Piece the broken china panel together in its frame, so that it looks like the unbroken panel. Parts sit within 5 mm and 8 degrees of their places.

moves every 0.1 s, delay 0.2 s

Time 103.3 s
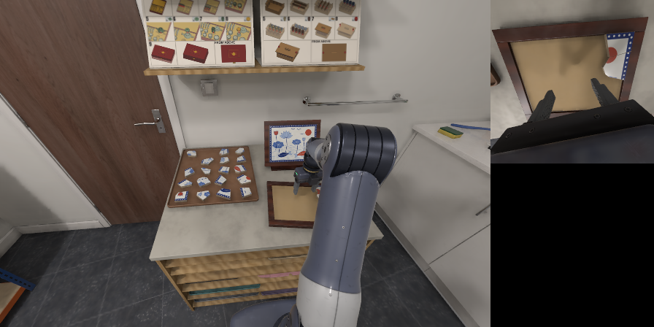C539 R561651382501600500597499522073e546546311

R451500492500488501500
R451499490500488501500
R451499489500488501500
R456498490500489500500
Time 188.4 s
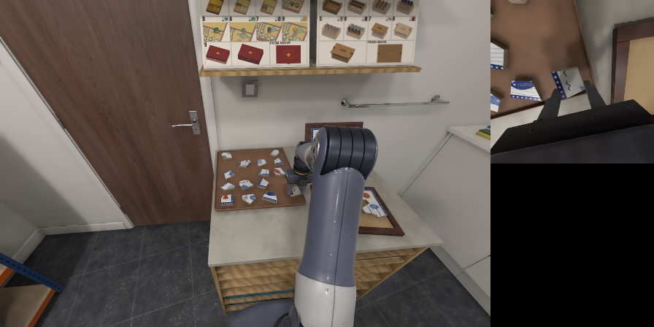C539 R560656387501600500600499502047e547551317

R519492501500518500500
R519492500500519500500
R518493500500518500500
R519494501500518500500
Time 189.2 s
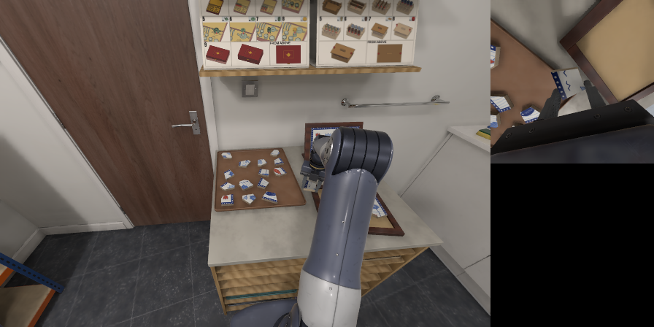C539 R576651388500600499586500449047e554552318

R519498501501518500500
R519499501500518500500
R519500501500518500500
R519500502500518500500
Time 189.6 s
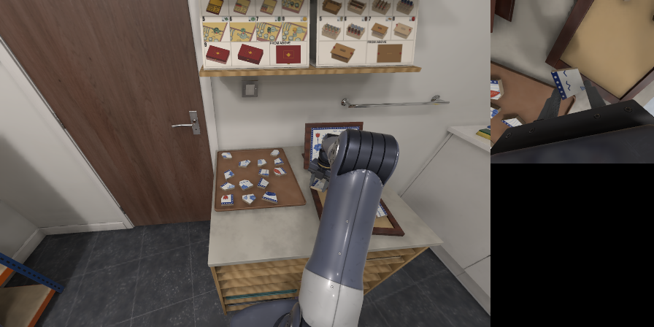C539 R584651389500600499569499428047e558554318

R519500501500518500500
R519499501500518500500
R520499501501518499500
R520501502501518499500
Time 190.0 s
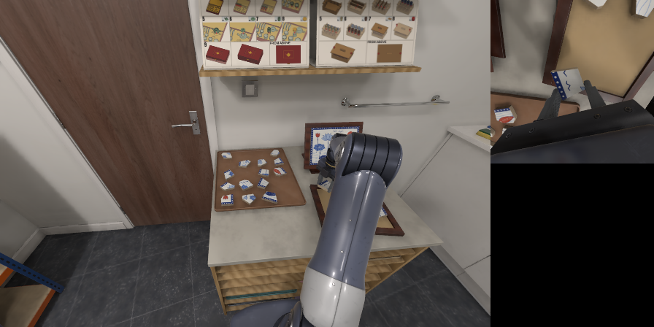C539 R593651390500600499546499411047e562557320

R520502502500518500500
R521502502500518500500
R519501502500517500500
R518501501500517500500
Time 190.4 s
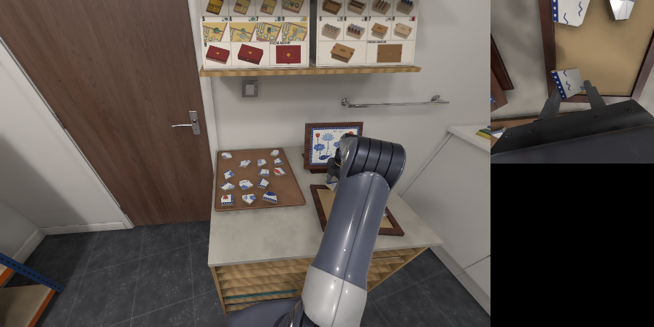C539 R602652391500600499520499402047e567561322

R517503500500516500500
R516504501501512499500
R514504501501506499500
R512504501500503500500
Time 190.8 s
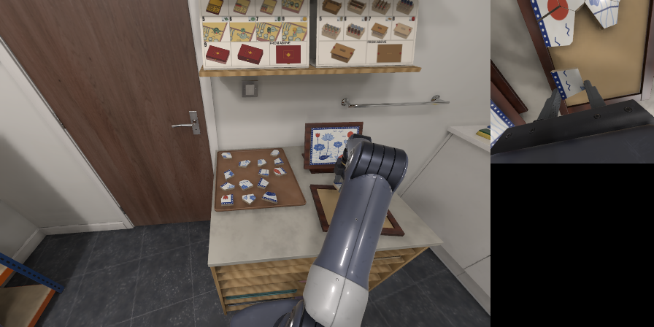C539 R610654392500600500497500400047e571565323

R510505500
R509504500
R507503500
R505504500
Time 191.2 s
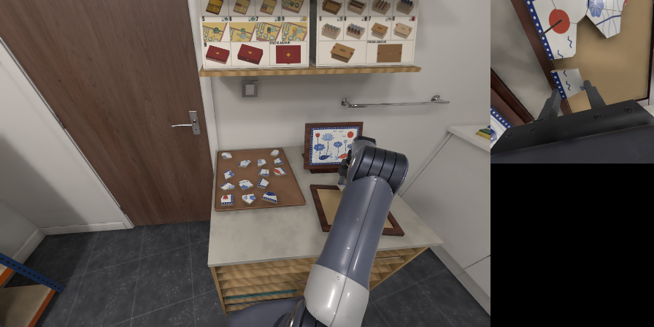C539 R615656393500600499494499400047e574568324

R503505500
R502504500
R501503500
R500503499
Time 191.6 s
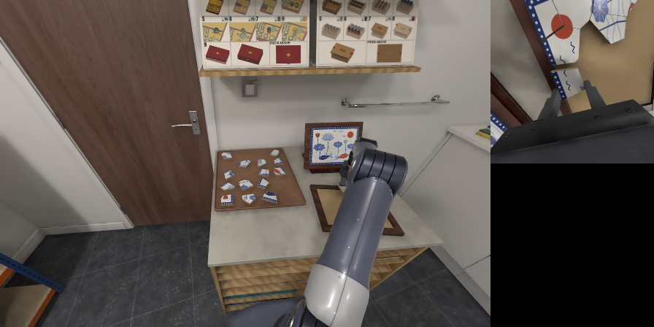C539 R616658393500600499494499400047e575570325

R500502499
R500501500
hold
hold
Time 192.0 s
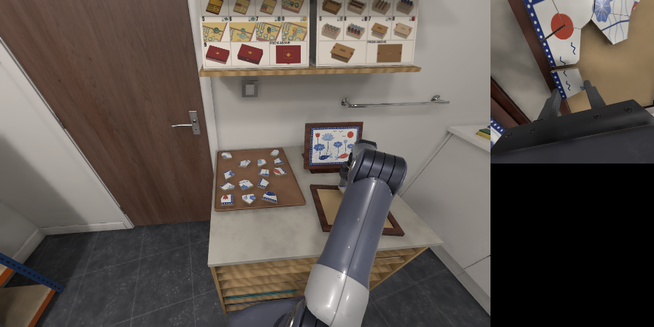C539 R617660393500600499494499400047e576571326

R500499499
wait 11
R500500499
R500501499
R500502499
R500503499
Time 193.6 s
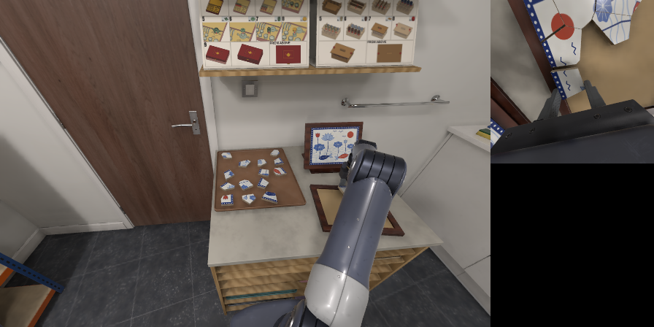C539 R617660393500600499494499400047e576571326

R501503499
R501503499
R501504500
R501504499
